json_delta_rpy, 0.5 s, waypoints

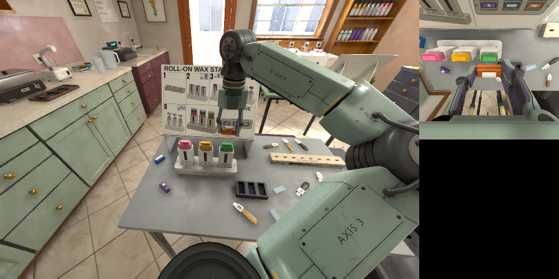R 647 -70 243, 0 0 -100, -9 -100 0, 49. Base. Camera 241 0 537, 76 0 -65, 0 -100 0

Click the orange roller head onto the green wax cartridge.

{"arm": {"position": {"x": 4.3, "y": 0.1, "z": -51.3}, "rotation": {"roll": 0.0, "pitch": 0.0, "yaw": -0.9}, "grip": 0.33}}
